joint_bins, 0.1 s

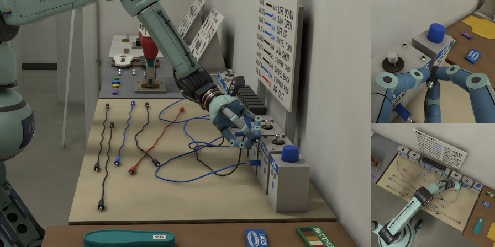R joints 16 57 80 61 -46 75, 656 -368 907, 48 -81 -34, -88 -41 -26, 9, tips 0 -13 145, 12 6 146, -9 7 145. Torso joints 280. Base. Camera 401 -1763 1344, 7 96 -28, 100 -6 2

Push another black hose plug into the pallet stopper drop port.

132 125 138 105 126 137 0 128 128 128 128 128 128 128 128 128 128 128 128 128
